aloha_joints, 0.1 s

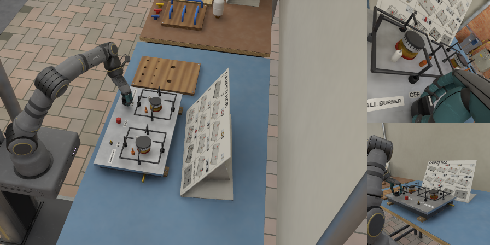R joints -27 31 44 89 -52 92 128, 359 308 63, 0 0 -100, 66 -75 0, 25, tips 13 19 104, 20 55 105, 5 57 105. Torso joints 462. Base. Camera 750 -765 1229, -9 65 -76, 99 17 3
[-0.465, 0.534, 0.769, 1.546, -0.910, 1.603, 2.238, 0.30, 0.013, 0.019, 0.104, 0.020, 0.055, 0.105, 0.005, 0.057, 0.105, 0.462, 0.000, 0.000, 0.000]

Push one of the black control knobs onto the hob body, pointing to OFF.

[-0.462, 0.534, 0.766, 1.555, -0.910, 1.595, 2.240, 0.12, 0.015, 0.038, 0.098, 0.019, 0.048, 0.103, 0.005, 0.047, 0.101, 0.462, 0.000, 0.000, 0.000]
